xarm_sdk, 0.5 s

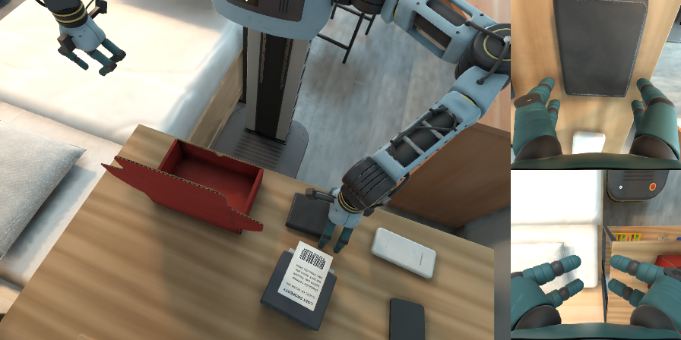R 380 -310 165, 0 -1 -100, 0 100 -1, 32, tips 19 -25 109, 19 24 109, -19 24 109, -19 -24 109. L 481 334 22, 0 0 -100, -100 -8 0, 112, tips 19 64 131, 19 -65 131, -19 -64 131, -19 64 131. Base. Camera 759 211 699, -44 -13 -89, -36 93 4
right.set_servo_cartesian([380.4, -310.0, 164.9, -179.6, -0.2, -180.0])
right.set_gripper_position(244)
right.move_thumb(18.6, -24.5, 108.9)
right.move_index(18.6, 23.7, 108.7)
right.move_middle(-18.6, 23.7, 108.9)
right.move_ring(-18.6, -24.3, 109.4)
left.set_servo_cartesian([480.8, 334.0, 21.9, -179.9, 0.3, -85.3])
left.set_gripper_position(850)
left.move_thumb(18.5, 64.0, 130.7)
left.move_index(18.6, -64.5, 130.7)
left.move_middle(-18.6, -63.8, 131.4)
left.move_ring(-18.6, 64.0, 131.3)
base.move(0.0, 0.0, 0.0)

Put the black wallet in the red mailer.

right.set_servo_cartesian([380.6, -310.2, 164.8, -179.6, -0.2, -180.0])
right.set_gripper_position(246)
right.move_thumb(18.6, -24.6, 108.9)
right.move_index(18.6, 23.3, 108.0)
right.move_middle(-18.6, 23.4, 108.2)
right.move_ring(-18.6, -24.3, 109.3)
left.set_servo_cartesian([484.9, 282.2, 16.6, -179.9, 0.2, -87.9])
left.move_index(18.6, -64.7, 130.6)
left.move_middle(-18.6, -63.7, 131.4)
left.move_ring(-18.6, 63.9, 131.4)
base.move(-0.1, 0.0, 0.0)
